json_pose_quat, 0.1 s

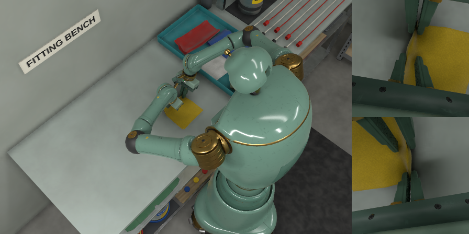R 501 -56 778, -2 30 -95, 100 7 0, 4. L 497 7 781, 11 -35 -93, -99 -2 -11, 19. Base. Camera -161 704 2330, 34 -36 -87, -72 -69 1
{"right": {"position": [0.501, -0.056, 0.778], "rotation": [0.112, -0.675, -0.721, -0.106], "gripper": 0.004}, "left": {"position": [0.497, 0.007, 0.781], "rotation": [0.088, 0.695, -0.694, 0.167], "gripper": 0.019}, "base": [0.000, 0.000, 0.000]}

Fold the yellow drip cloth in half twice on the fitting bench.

{"right": {"position": [0.501, -0.057, 0.778], "rotation": [0.111, -0.676, -0.721, -0.107], "gripper": 0.007}, "left": {"position": [0.494, 0.007, 0.781], "rotation": [0.056, 0.687, -0.697, 0.200]}}
